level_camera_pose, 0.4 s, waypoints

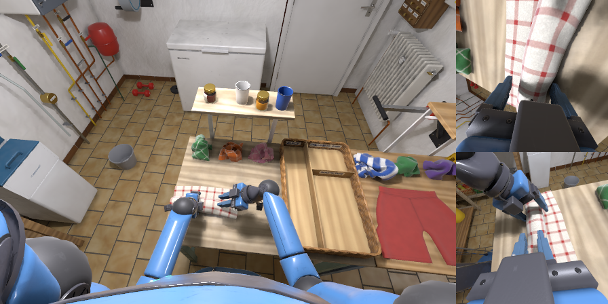R -25 795 320, -76 64 8, 10 0 100, 23. L -145 875 341, 4 90 43, -9 43 -90, 80. Base. Head 6 54. Camera 918, 0 81 59, 100 0 0
R494699330424564508510500600023 L464719335504590543491543410080 B500500500 E500500

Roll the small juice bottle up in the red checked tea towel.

L464721336504590544491544411080
